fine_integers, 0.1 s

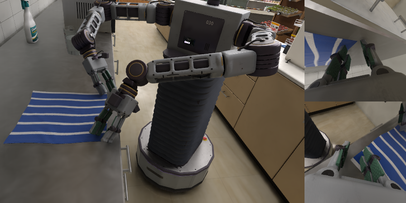R 560 -192 881, 7 70 -71, 100 -9 1, 41. L 771 -1 881, 70 -2 -71, 2 100 0, 40. Camera 1114 354 1346, -73 -41 -55, -56 82 13
55965,-19219,88069,-18604,-17004,-7694,4112,77150,-97,88136,239,23651,-148,4013

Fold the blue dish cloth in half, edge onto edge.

56195,-19245,87506,-18631,-16942,-7524,2238,77183,-370,87572,266,23741,-86,2318
